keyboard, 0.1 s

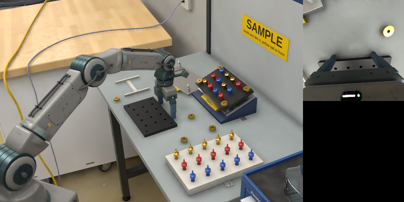R -8 967 1399, 0 100 0, 41 0 -91, 110. Base. Camera 1782, -4 55 83, 100 7 0

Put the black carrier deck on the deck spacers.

> a10 s4
